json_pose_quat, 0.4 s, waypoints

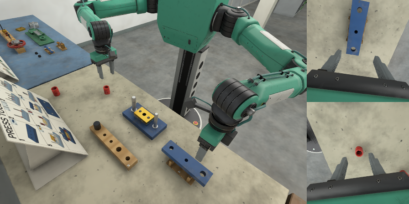R 581 -125 145, 1 0 -100, 100 -10 1, 52. L 665 438 179, 1 0 -100, -100 10 -1, 80. Camera 997 453 631, -59 -41 -70, -61 79 6
{"right": {"position": [0.581, -0.125, 0.145], "rotation": [0.002, 0.741, 0.671, 0.003], "gripper": 0.052}, "left": {"position": [0.665, 0.438, 0.179], "rotation": [0.001, -0.671, 0.741, -0.003], "gripper": 0.080}}

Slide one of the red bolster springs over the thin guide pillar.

{"right": {"position": [0.579, -0.151, 0.091], "rotation": [0.002, 0.741, 0.671, 0.002]}, "left": {"position": [0.665, 0.437, 0.179]}}
